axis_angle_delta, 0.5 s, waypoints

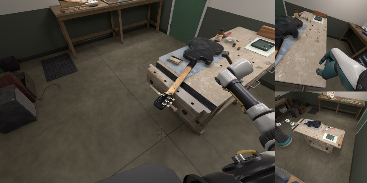R 434 -682 142, 34 3 -94, 7 -100 0, 7, tips 15 31 124, 16 63 126, 6 43 75, -10 40 66, -21 39 59. Base. Head -18 48. Camera 66 -30 662, 64 -20 -74, -31 -95 0

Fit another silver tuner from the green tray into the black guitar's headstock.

position: 0.0 0.0 0.0; rotation: 0.73 0.40 0.56 0.1; gripper: 0.8; thumb: 0.0 0.0 0.0; index: 0.0 0.0 0.0; middle: 0.0 0.0 0.0; ring: 0.0 0.0 0.0; little: 0.0 0.0 0.0
base: -2.0 -8.9 1.9
